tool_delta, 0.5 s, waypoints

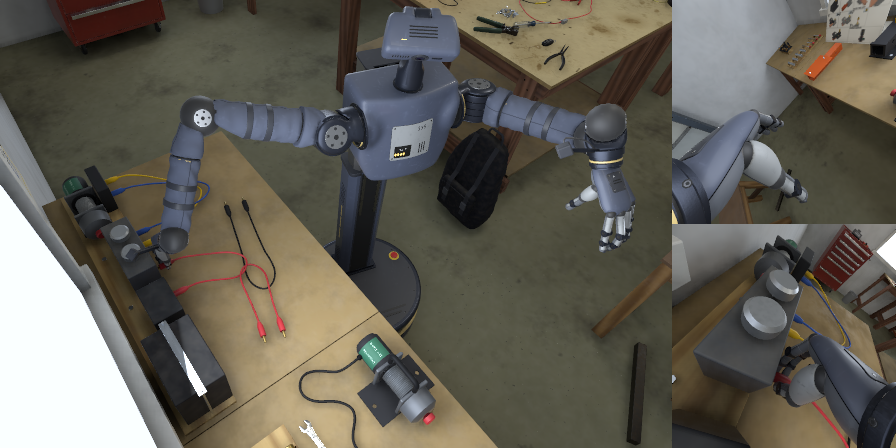R -438 1187 765, -5 99 -11, -54 6 84, 10, tips 13 31 124, 26 55 125, 7 57 125, -10 43 56, -22 41 51. L 579 787 627, 0 100 0, -36 0 93, 96, tips 15 12 123, 21 -106 124, 4 -106 125, -13 -107 122, -28 -104 102. Base. Camera 1248, 4 79 61, 100 -5 0

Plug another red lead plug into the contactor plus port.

R511497499487502499490t507532486i494484493m498485493r500500500l500500500 L502499500500500500500 B500500500
